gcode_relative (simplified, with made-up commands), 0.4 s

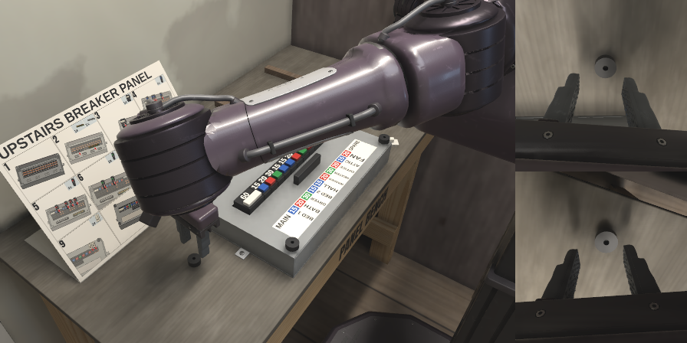R 398 -614 874, -1 0 -100, -92 -38 0, 44. L 428 298 886, 0 0 -100, 99 -10 0, 44. Base. Camera -24 693 1572, 45 -61 -65, -81 -59 -1

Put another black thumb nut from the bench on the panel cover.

T1 G91 G1 X-0.2 Y0.2 Z-0.5
T2 G91 G1 X2.9 Y1.7 Z-6.4 A0.0 B0.1 C4.7 S43.7
